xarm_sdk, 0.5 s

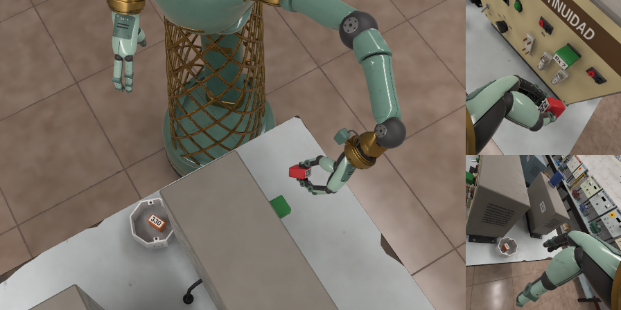R 379 -13 1140, 0 0 -100, 100 0 0, 81, tips 13 -10 103, 18 89 104, 3 90 105. L 440 330 972, -18 -84 -52, -78 -20 59, 14, tips 13 -27 104, 19 -53 105, 4 -54 105. Camera 933 344 2152, -38 -12 -92, -26 97 -2
right.set_servo_cartesian([379.2, -13.3, 1140.4, -179.8, 0.1, 89.9])
right.set_gripper_position(850)
right.move_thumb(12.6, -10.3, 103.3)
right.move_index(17.8, 89.0, 104.3)
right.move_middle(3.4, 89.6, 105.3)
left.set_servo_cartesian([440.0, 330.5, 972.0, 131.0, -38.0, -40.0])
left.set_gripper_position(143)
left.move_thumb(13.3, -27.0, 103.8)
left.move_index(19.3, -52.7, 104.7)
left.move_middle(4.5, -53.6, 104.8)

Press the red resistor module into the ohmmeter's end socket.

right.set_servo_cartesian([379.1, -13.2, 1140.4, -179.8, 0.0, 89.9])
left.set_servo_cartesian([440.2, 317.3, 985.8, 113.2, -33.4, -14.2])
left.set_gripper_position(0)
left.move_thumb(18.8, -62.1, 84.7)
left.move_index(16.8, -29.0, 93.0)
left.move_middle(4.2, -40.4, 98.5)
